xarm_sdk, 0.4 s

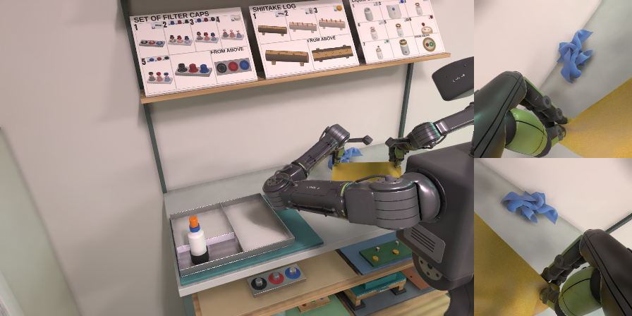R 446 -169 154, 21 -11 -97, 95 -23 23, 0, tips 14 31 123, 25 45 124, 6 44 124, -10 43 56, -22 42 51. L 545 21 158, 22 -10 -97, -83 50 -24, 0, tips 16 -37 124, 24 -47 125, 6 -43 123, -10 -43 56, -22 -42 51. Base. Camera -406 671 699, 88 -23 -41, -28 -95 -9
right.set_servo_cartesian([445.8, -169.0, 154.5, 166.9, 3.1, 75.5])
right.set_gripper_position(0)
right.move_thumb(14.3, 30.9, 123.5)
right.move_index(24.7, 45.2, 124.0)
right.move_middle(5.9, 43.9, 123.9)
right.move_ring(-10.1, 43.2, 55.9)
right.move_little(-21.7, 41.9, 50.8)
left.set_servo_cartesian([544.6, 21.4, 158.2, -166.2, 1.7, -120.6])
left.set_gripper_position(0)
left.move_thumb(15.5, -36.7, 123.6)
left.move_index(23.7, -47.3, 124.8)
left.move_middle(5.8, -42.9, 122.8)
left.move_ring(-10.2, -42.6, 55.7)
left.move_little(-21.8, -41.6, 51.0)
base.move(0.0, 0.0, 0.0)

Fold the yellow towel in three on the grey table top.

right.set_servo_cartesian([482.9, -161.2, 211.8, 159.6, 4.5, 89.0])
right.move_thumb(18.4, 61.5, 111.1)
right.move_index(17.4, 31.6, 116.5)
right.move_middle(3.9, 31.4, 115.8)
right.move_ring(-10.3, 43.5, 55.7)
right.move_little(-21.3, 41.9, 50.8)
left.set_servo_cartesian([533.4, 48.4, 214.4, -159.1, 2.1, -106.3])
left.move_thumb(18.9, -69.1, 107.4)
left.move_index(17.8, -31.0, 116.7)
left.move_middle(3.6, -31.3, 114.7)
left.move_ring(-10.2, -42.6, 55.8)
left.move_little(-21.3, -41.4, 51.5)
